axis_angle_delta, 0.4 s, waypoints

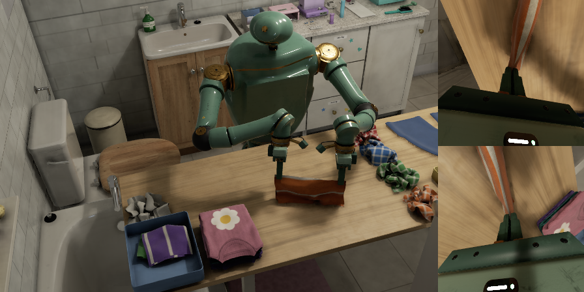R 514 -124 106, 31 -15 -94, 85 -40 34, 3. L 612 76 102, 22 -11 -97, -88 41 -24, 3. Base. Camera 1690 -587 1243, -77 16 -62, 26 96 -7

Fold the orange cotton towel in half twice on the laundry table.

right position: -1.4 0.9 0.6; rotation: -0.05 -0.20 -0.98 4.6; gripper: 0.5
left position: 0.1 0.1 0.0; rotation: 0.00 0.03 -1.00 3.0; gripper: 0.5
base: 0.0 0.0 0.0
